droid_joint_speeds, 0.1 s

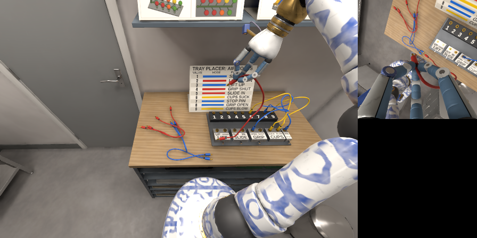R joints 72 38 98 70 -21 105 109, 452 -62 446, 1 33 -94, -3 -94 -33, 5, tips 0 -13 148, 7 5 147, -9 2 147. Torso joints 595. Base. Head 0 50. Camera 18 151 735, 64 0 -77, 0 -100 0

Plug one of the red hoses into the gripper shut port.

[-0.03, 0.00, -0.01, -0.01, 0.00, 0.00, 0.01, 1.00, 0.000, 0.000, 0.000, 0.000, 0.000, 0.000, 0.000, 0.000, 0.000, 0.000, 0.003, -0.228, 0.00, 0.00, 0.00]
